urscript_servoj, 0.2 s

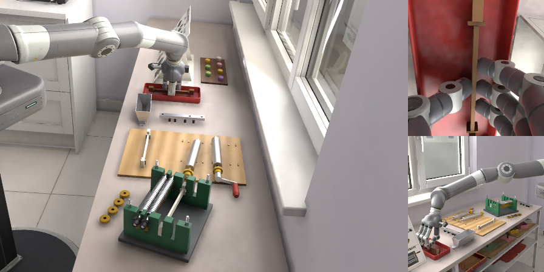R joints -69 90 35 25 -36 59 -59, 183 844 33, -19 36 -91, -44 80 41, 2, tips 0 -16 175, 30 8 178, 0 9 178, -30 9 178. Torso joints 781. Base. Camera 961 -597 858, -32 78 -54, 89 44 10
servoj([-1.2105, 1.5704, 0.6046, 0.4403, -0.6282, 1.0325, -1.0255])
rq_move(252)
set_thumb([0.000, -0.016, 0.175])
set_index([0.030, 0.008, 0.178])
set_middle([0.000, 0.009, 0.178])
set_ring([-0.030, 0.009, 0.178])
set_torso([0.781])
set_base([0.000, 0.000, 0.0000])

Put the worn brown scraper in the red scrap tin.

servoj([-1.2098, 1.5653, 0.6039, 0.4437, -0.6281, 1.0345, -1.0244])
rq_move(246)
set_thumb([0.000, -0.019, 0.175])
set_index([0.030, 0.010, 0.178])
set_middle([0.000, 0.011, 0.178])
set_ring([-0.030, 0.012, 0.178])
